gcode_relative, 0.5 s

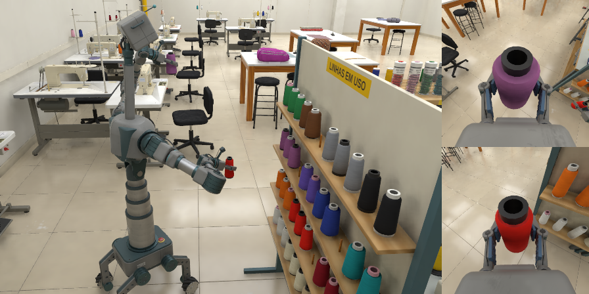R 501 -250 128, 90 0 -43, 0 -100 0, 48. L 453 305 654, 90 0 -43, 0 -100 0, 59. Base. Camera -656 -1674 1119, 55 72 -43, 80 -60 1

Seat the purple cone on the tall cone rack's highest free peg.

T1 G91 G1 X-0.1 Y-0.2 Z0.0 A0.0 B0.0 C0.0 S38.9
T2 G91 G1 X0.0 Y-0.5 Z0.1 A0.0 B0.0 C0.0 S49.2
M100 (base) -58.2 -143.8 -11.3
